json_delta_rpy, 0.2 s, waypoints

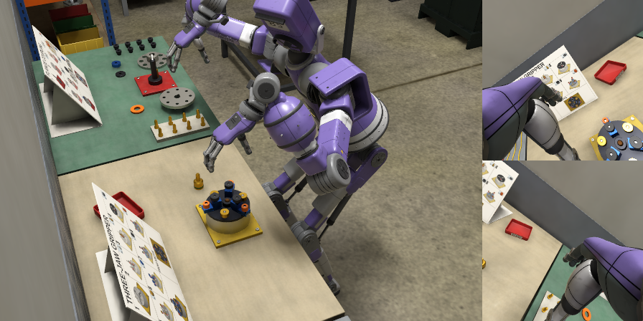R 422 -157 331, 0 0 -100, 100 0 0, 96, tips 15 -12 123, 21 106 124, 4 106 125, -13 107 122. L 485 301 300, 0 0 -100, -100 0 0, 96, tips 15 12 123, 21 -106 124, 4 -106 125, -13 -107 122. Base. Camera 900 1341 1211, -31 -71 -64, -91 42 -2

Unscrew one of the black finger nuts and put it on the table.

{"right": {"position": {"x": 0.0, "y": 0.8, "z": 0.2}}, "left": {"position": {"x": 0.3, "y": 0.6, "z": 0.0}}, "base": {"forward": 9.2, "left": -32.5, "turn_left": 0.3}}
